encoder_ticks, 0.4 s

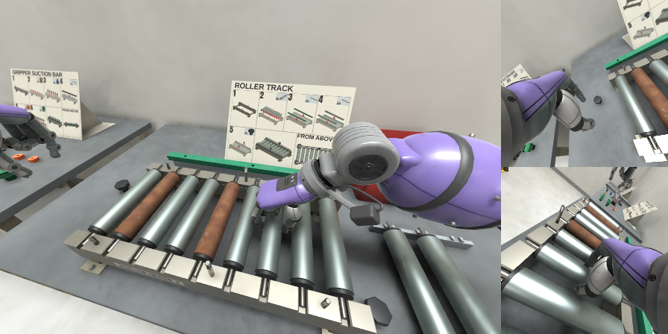R joints 104 51 -68 129 86 -65 -3, 405 -48 878, 0 0 -100, 22 98 0, 22, tips 16 21 124, 16 71 125, 6 45 63, -10 43 56. L joints 134 91 -74 114 86 -80 23, 458 405 1012, 0 0 -100, -100 0 0, 26, tips 15 -18 124, 15 -76 125, 7 -43 74, -10 -40 66. Torso joints 311. Base. Head 0 39. Camera 202 0 1203, 78 0 -63, 0 -100 0
3235,2628,1272,3511,3027,1304,2017,22,16,21,124,16,71,125,6,45,63,-10,43,56,3568,3087,1207,3347,3026,1143,2313,26,15,-18,124,15,-76,125,7,-43,74,-10,-40,66,311,0,0,2048,2048,2490

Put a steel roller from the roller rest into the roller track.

3235,2628,1272,3511,3027,1303,2018,28,17,17,124,16,76,125,6,45,63,-10,43,56,3568,3087,1206,3347,3026,1143,2313,26,15,-18,124,15,-76,125,7,-43,74,-10,-40,66,311,0,0,2048,2048,2490
